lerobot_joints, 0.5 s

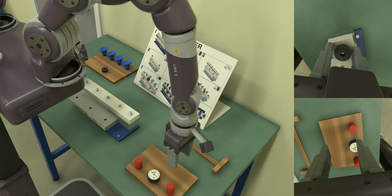R joints 64 36 33 100 0 11 -155, 210 -495 173, 0 0 -100, -100 0 0, 50. L joints -24 19 67 98 3 -4 85, 267 96 136, 0 1 -100, 90 -44 0, 39. Torso joints 933. Base. Camera -219 -786 838, 54 53 -65, 70 -71 0
{"right_j1.pos": 63.9, "right_j2.pos": 36.3, "right_j3.pos": 33.3, "right_j4.pos": 99.7, "right_j5.pos": 0.4, "right_j6.pos": 10.7, "right_j7.pos": -154.6, "right_grip.pos": 53, "left_j1.pos": -24.2, "left_j2.pos": 19.1, "left_j3.pos": 67.0, "left_j4.pos": 98.3, "left_j5.pos": 2.8, "left_j6.pos": -4.3, "left_j7.pos": 85.0, "left_grip.pos": 42, "t1.pos": 932.6, "forward.pos": 0.0, "left.pos": 0.0, "turn_left.pos": 0.0}

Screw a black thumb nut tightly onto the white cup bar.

{"right_j1.pos": 63.9, "right_j2.pos": 36.3, "right_j3.pos": 33.3, "right_j4.pos": 99.7, "right_j5.pos": 0.5, "right_j6.pos": 10.6, "right_j7.pos": -154.6, "right_grip.pos": 53, "left_j1.pos": -24.0, "left_j2.pos": 17.5, "left_j3.pos": 69.3, "left_j4.pos": 96.5, "left_j5.pos": 0.5, "left_j6.pos": -3.0, "left_j7.pos": 146.3, "left_grip.pos": 42, "t1.pos": 932.9, "forward.pos": -0.2, "left.pos": -0.1, "turn_left.pos": 0.0}
